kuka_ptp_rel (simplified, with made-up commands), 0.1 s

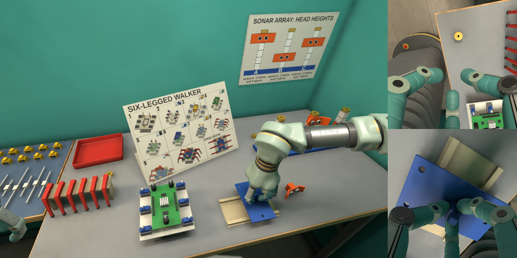R joints 94 59 -111 122 -124 88 40, 399 -288 62, 0 0 -100, -100 2 0, 12, tips 0 -12 146, 14 7 146, -13 7 146. L joints 89 65 -69 133 -125 132 41, 344 292 225, 0 0 -100, 94 33 0, 26, tips 0 20 146, 18 -11 147, -18 -10 147. Torso joints 355. Base. Head -13 38. Camera 109 -21 602, 77 -18 -62, -23 -97 0

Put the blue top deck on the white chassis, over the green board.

R: PTP_REL {A1 0.34, A2 -3.56, A3 1.60, A4 -0.06, A5 0.74, A6 1.47, A7 2.67}
R: GRIP(0.0)
L: PTP_REL {A1 0.01, A2 -0.02, A3 0.02, A4 0.04, A5 0.01, A6 0.02, A7 0.05}
L: GRIP(25.3)
